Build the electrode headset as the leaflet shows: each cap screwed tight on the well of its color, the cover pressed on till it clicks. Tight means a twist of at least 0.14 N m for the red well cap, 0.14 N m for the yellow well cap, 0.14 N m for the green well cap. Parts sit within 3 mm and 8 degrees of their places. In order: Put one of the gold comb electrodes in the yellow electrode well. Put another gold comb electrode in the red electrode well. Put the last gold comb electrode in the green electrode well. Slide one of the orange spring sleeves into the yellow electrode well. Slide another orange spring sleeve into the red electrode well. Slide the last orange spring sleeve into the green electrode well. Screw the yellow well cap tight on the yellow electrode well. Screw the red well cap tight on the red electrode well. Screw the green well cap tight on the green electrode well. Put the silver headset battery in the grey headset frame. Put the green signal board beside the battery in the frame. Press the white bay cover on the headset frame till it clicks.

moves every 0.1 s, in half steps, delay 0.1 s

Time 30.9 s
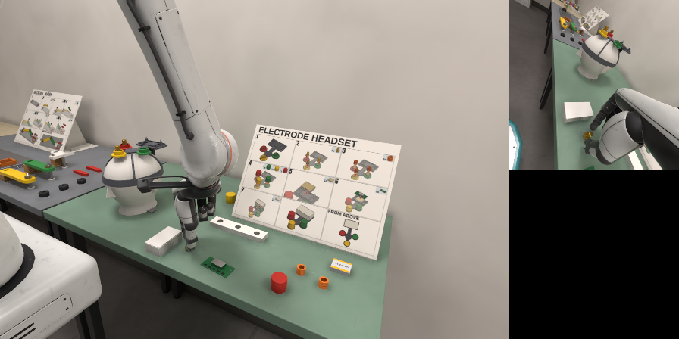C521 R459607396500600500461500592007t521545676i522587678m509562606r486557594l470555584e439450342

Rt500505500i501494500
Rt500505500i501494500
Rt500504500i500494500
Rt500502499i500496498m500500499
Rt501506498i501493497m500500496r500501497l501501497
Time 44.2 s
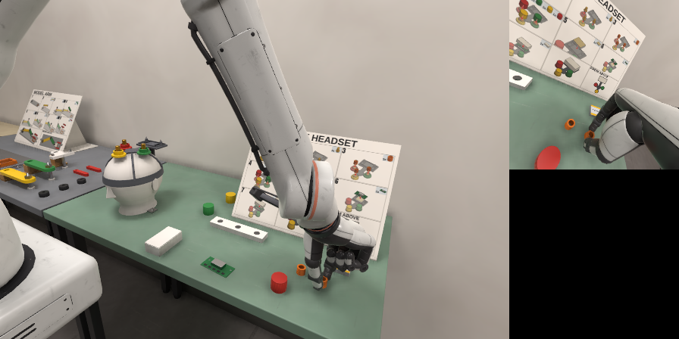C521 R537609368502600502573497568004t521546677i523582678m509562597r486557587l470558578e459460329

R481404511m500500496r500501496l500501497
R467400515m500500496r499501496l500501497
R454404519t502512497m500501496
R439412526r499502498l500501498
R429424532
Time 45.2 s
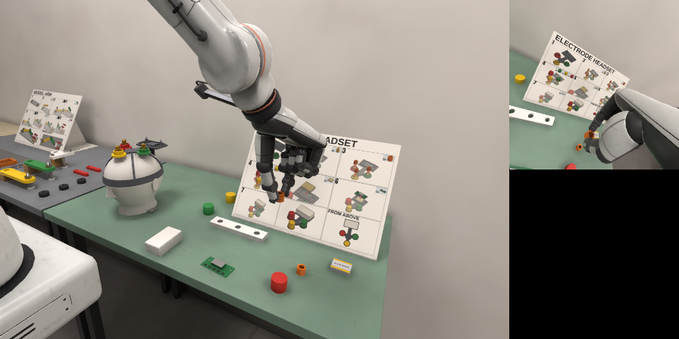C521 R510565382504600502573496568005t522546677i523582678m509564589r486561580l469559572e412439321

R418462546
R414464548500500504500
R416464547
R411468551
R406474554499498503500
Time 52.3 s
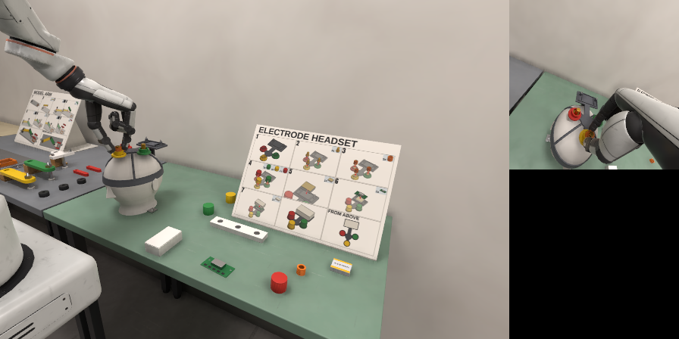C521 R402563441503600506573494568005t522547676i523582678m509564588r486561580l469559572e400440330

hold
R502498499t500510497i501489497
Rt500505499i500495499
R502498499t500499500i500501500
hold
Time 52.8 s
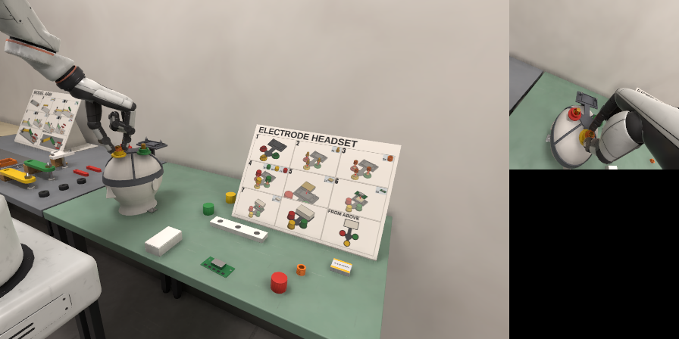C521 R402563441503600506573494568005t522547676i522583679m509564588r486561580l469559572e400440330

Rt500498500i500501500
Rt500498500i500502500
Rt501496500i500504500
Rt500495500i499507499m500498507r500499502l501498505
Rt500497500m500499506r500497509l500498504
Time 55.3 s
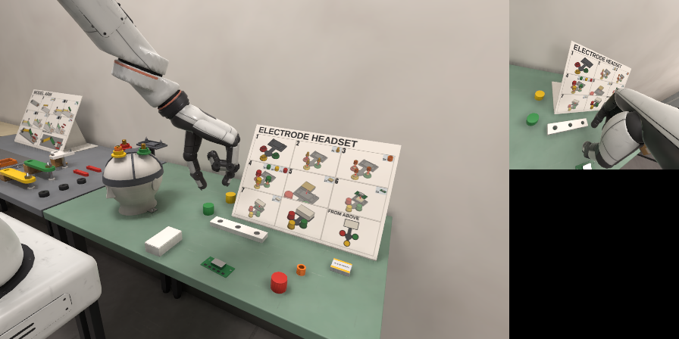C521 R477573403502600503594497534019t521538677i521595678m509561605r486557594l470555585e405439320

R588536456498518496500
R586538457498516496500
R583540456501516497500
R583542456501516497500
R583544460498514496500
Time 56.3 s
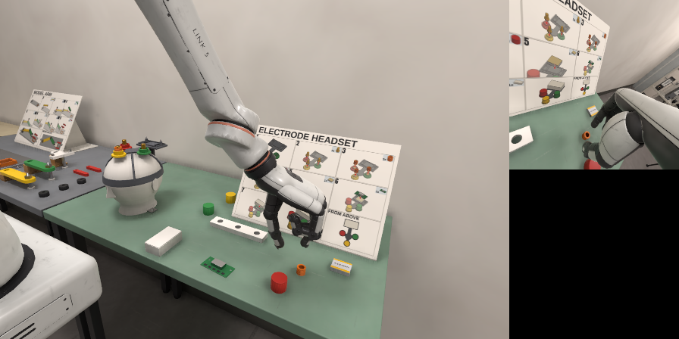C521 R523598380502600501600498508019t521538677i521595678m509561605r486557594l470555585e437449340

R516540491
R504520498
R500506500
hold
hold
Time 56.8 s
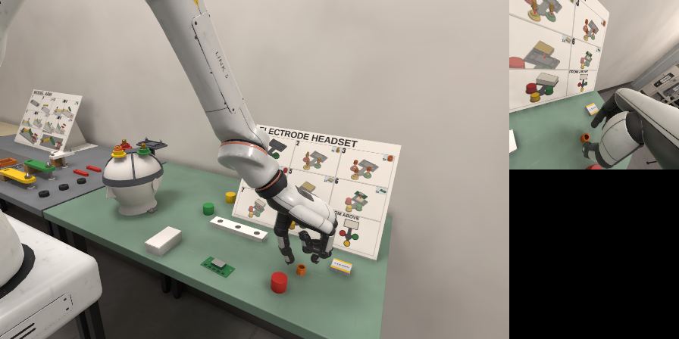C521 R527605378503600501600497505019t521538677i521595678m509561605r486557594l470555585e445454343

hold
hold
R496500500
hold
hold
hold
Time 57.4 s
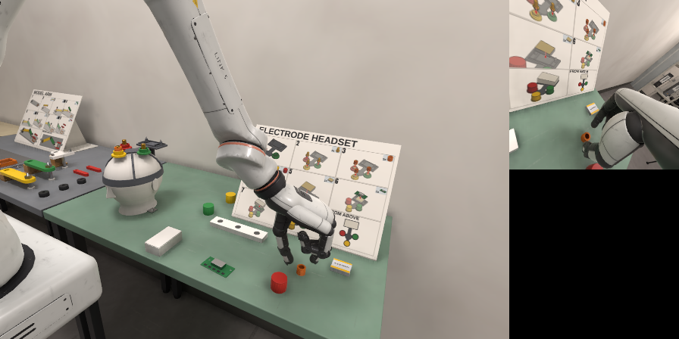C521 R527605378503600501600497505019t521538677i521595678m509561605r486557594l470555585e445454343

R499508498
R499518498
R499524498
R501520497t500503500i500498500
R501514497t500505500i500496500
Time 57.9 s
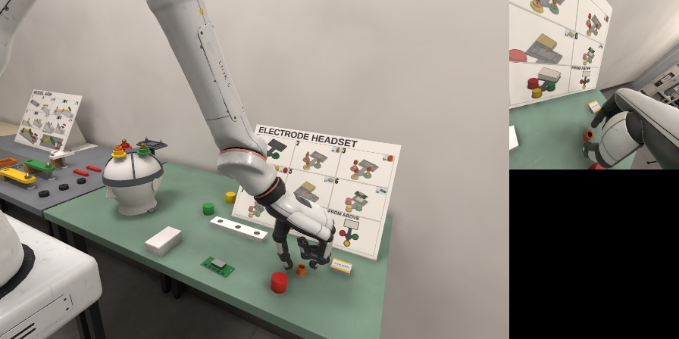C521 R527609378503600501600497505019t521538677i521595678m509561605r486557594l470555585e448456344

R501506497i500495500
Rt500504500i500495500
Rt500504500i500495500
Rt500504500i500495500
Rt500504500i501495500
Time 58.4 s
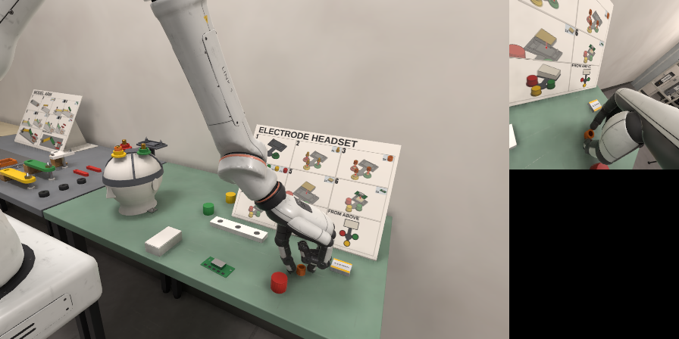C521 R527611377503600501600497505009t522545677i522589678m509562605r486557594l470555585e449457345

Rt500504500i501495500
Rt500501500i500497500
Rt500503499i500496499m500500499r500500499l500500499
R497500499t501508497i501492497m500500496r500501496l501501497
Rt501511496i502489496m500499495r500500496l501501496
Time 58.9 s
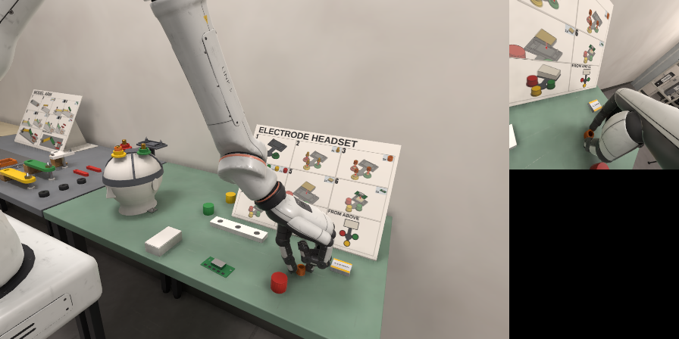C521 R527611377503600501600497505005t521547677i522585678m509562605r486557593l470555584e449457345

R497494499t501511497m500500495r500500496l501501496
R497474499t501511497m500500495r500500496l501501496
R492452501500498500500m500500496r500500496
R472432515500494500500m500500496r500501496l500501497
R450424529500490500500m500500496r500501496l500501497
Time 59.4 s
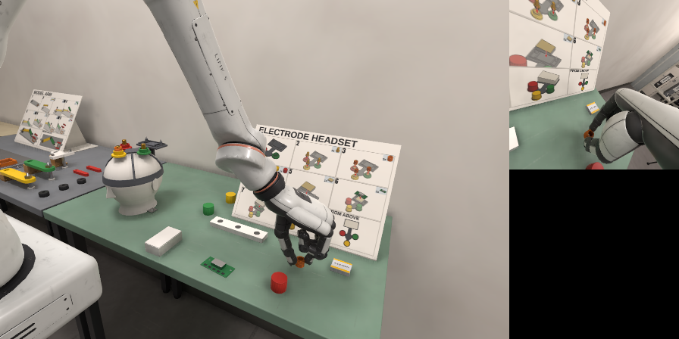C521 R526604378503600501600497506004t522548676i523584678m509562597r486557586l470557578e446454343

R436428538498488501500
R430436540498488501500m500500496r499501496l500501497
R426440545501488502500m500500496l500501497
R423444548501488502500
R419450550499486503500m500501497r500502498l500501498
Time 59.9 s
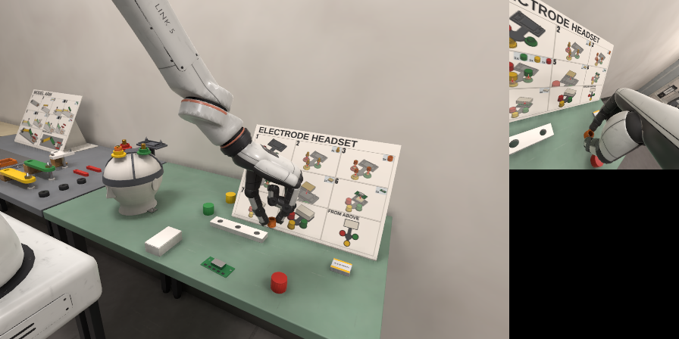C521 R508585389505600501598495517004t522548676i523584678m509562591r486558581l469559573e425443336

R416456552499486503500
R417464553500486504500
R416466556500484504500
R414462552500484504500
R413458551500484504500
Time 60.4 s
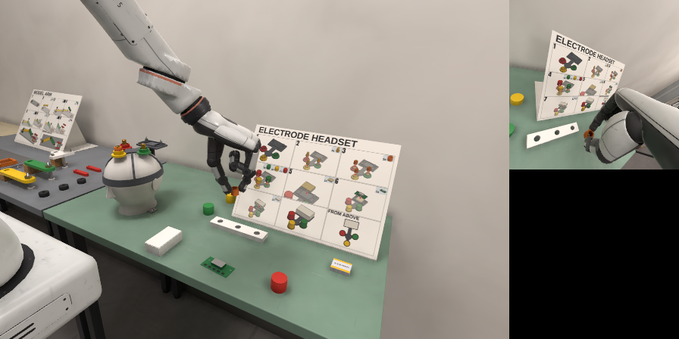C521 R485573404505600501595495529004t522548676i523584678m509563589r486560579l469560572e410440328

R411464551502484504500
R412470553502484504500
R411470556500484504500
R412468558500486504500
R411470556500486504500
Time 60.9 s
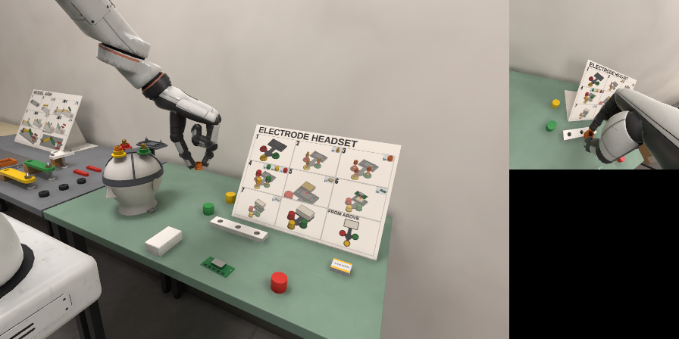C521 R461563419504600502591495542004t522548676i523584678m509563589r486560579l469560572e404439320

R409472557500484504500
R411476556499484503500
R412478553499486503500
R415476554500486504500
R417474555502486504500
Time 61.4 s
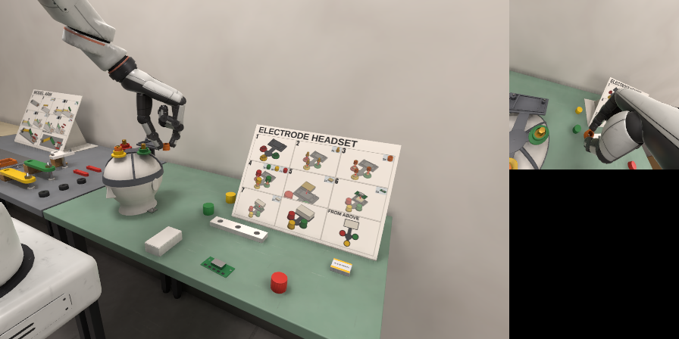C521 R436556434504600502584495554004t522548676i523584678m509563589r486560579l469560572e403439322

R416476556502486504500
R412480558499486503500
R413484555499486503500
R416488552502488504500t502511497m500501500r499501500
R419498548502490504500
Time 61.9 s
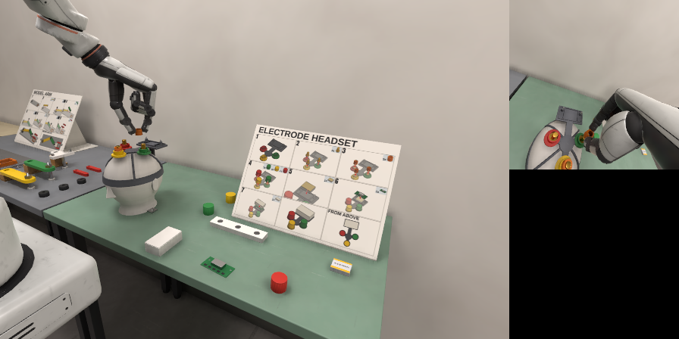C521 R413550449503600502577496564004t522548676i523584678m509563589r486560579l469560572e401440331

R428508544501490502500
R453524528
R481532511
R496522502502498504500
hold
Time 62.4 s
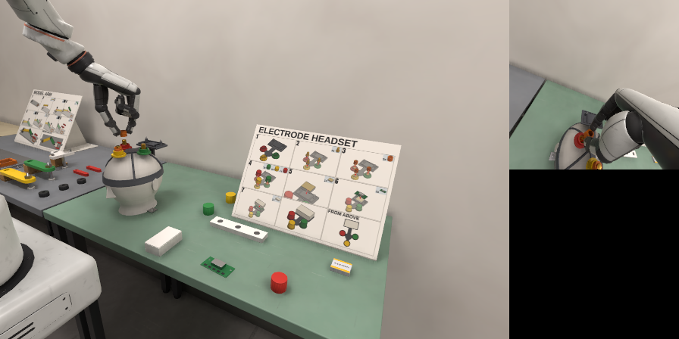C521 R399556457503600502573496568004t522548676i523584678m509564589r485561580l469560572e397442341

hold
R501500497
hold
hold
R503500497501500497500
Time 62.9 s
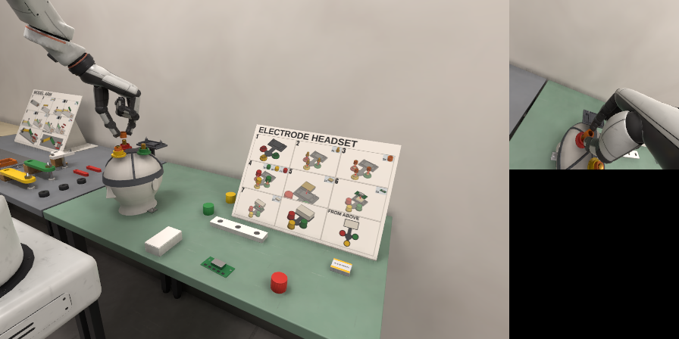C521 R399556457502600503573497568004t522548676i523584678m509564589r485561580l469560572e397442341

R503504497
R502506495
R500506496
R501506497
R503508497503500503500
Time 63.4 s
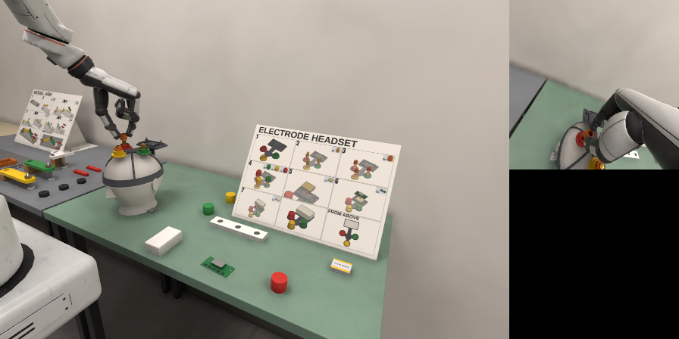C521 R399557457503600503573496568004t522548676i523584678m509564589r485561580l469560572e397442342

R505508496507500506500
R506508493510500508500
R503510492511500510500
R502508495508500507500
R501504497504500505500
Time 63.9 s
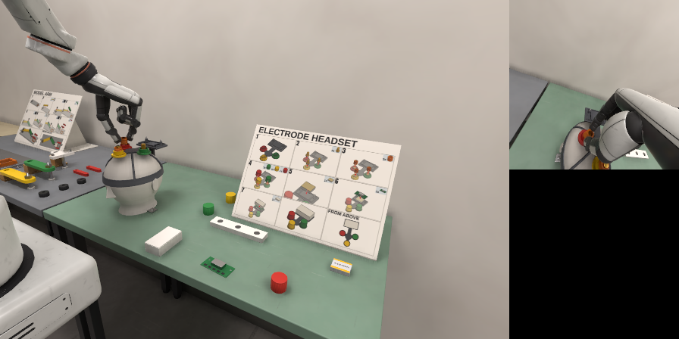C521 R400561457496599510573496568004t522548676i523584678m509564589r485561580l469560572e398442339

R501502497
R503502497
R503502497499500498500
R502502499495500494500
R500502500490500492500
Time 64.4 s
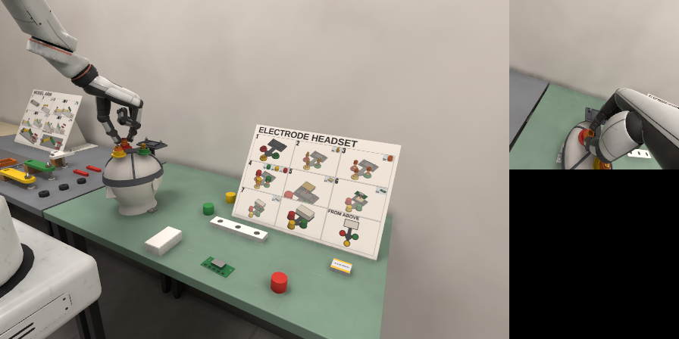C521 R400561456496599511573495568004t522548676i523584678m509564589r485561580l469560572e399442339

R496504502489500490500
R497502503491500491500
R498504501
R500504500
hold
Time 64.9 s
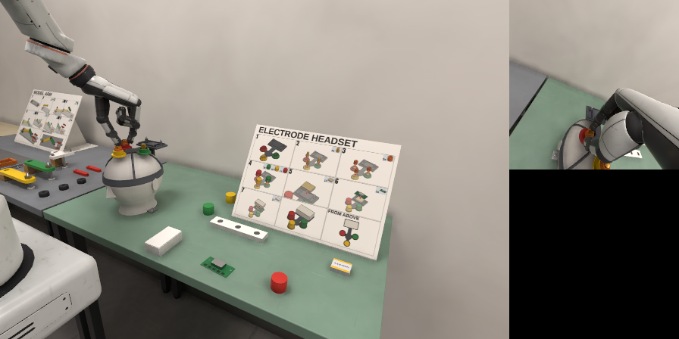C521 R399563457503600503573495568004t522548676i523584678m509564589r485561580l469560572e397443344

hold
Rt502509498i501492498
R502498499t500504499i500497499
Rt500499500i500501500
Rt500499500
R501498497t500498500i500501500
Rt501498500i500502500
Rt500496500i499504500
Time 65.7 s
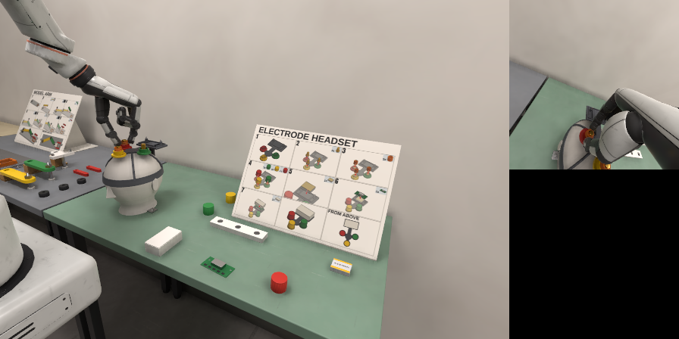C521 R399563457503600504573495568008t522546676i523586678m509564589r485561580l469560572e396443344

hold
R503498497i499503500m500501504r500498506l500499502
R505498496t500499500i500502500m500498509r500498505l501497508
Rt500499500m500499506r501496506l501498505
Ri500501500m499498509r500499507l501498507
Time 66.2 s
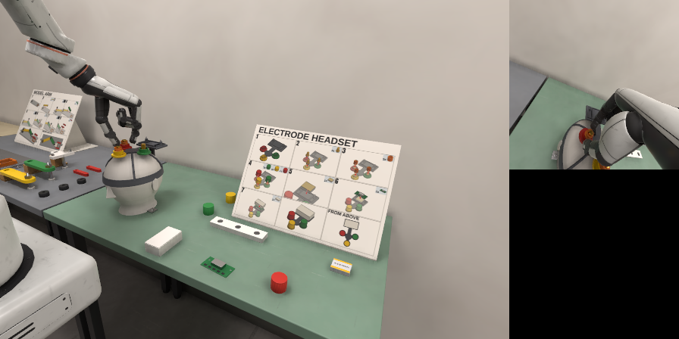C521 R400563457503600504573495568013t522543676i522591678m510563595r485559585l469557577e397443344

Rt499499500m499501505r500499506l501499506
Rm499502505r500500506
R502486499t499498501i499501500m500500503r500500503
R504466498m500499504r500500502l500499501
R503456497498492501500t500498500
